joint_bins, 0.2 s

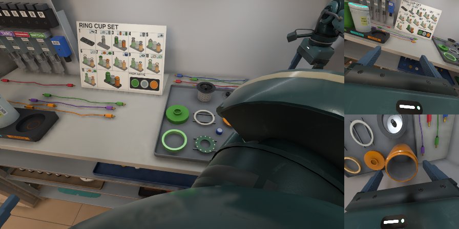R joints 84 117 -82 62 -89 93 -89, 83 -771 156, 0 0 -100, 56 -83 0, 108. L joints 48 72 -81 129 -55 -13 -61, 433 129 128, 66 -73 -18, -74 -67 0, 105. Torso joints 404. Base. Head -48 46. Camera 84 -60 484, 47 -52 -72, -74 -67 0

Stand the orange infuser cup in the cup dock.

132 128 111 130 132 115 129 251 128 128 128 128 127 128 129 244 128 128 128 128 128 128
